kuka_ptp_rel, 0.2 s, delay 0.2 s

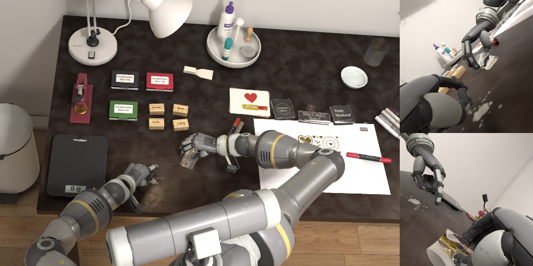R joints 3 76 -15 91 5 31 59, 548 -403 774, 41 36 -84, 72 44 54, 6, tips 13 32 103, 18 51 105, 4 52 105, -10 49 102, -23 50 92. L joints 95 2 -110 77 54 -8 25, 573 -247 770, 5 -38 -92, -22 90 -38, 0, tips 27 -65 80, 24 -92 102, 5 -33 54, -8 -32 50, -18 -32 46. Torso joints 169. Camera -20 426 2360, 31 -48 -82, -72 -68 12

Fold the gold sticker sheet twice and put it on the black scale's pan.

R: PTP_REL {A1 -0.40, A2 0.18, A3 0.47, A4 0.17, A5 0.30, A6 0.03, A7 -0.18}
R: GRIP(10.8)
R: SET_thumb({thumb_x -0.2, thumb_y -1.2, thumb_z 0.3})
L: PTP_REL {A1 -10.24, A2 1.76, A3 12.67, A4 5.62, A5 -17.35, A6 -13.70, A7 4.75}
SET_torso({t1 -1.0})
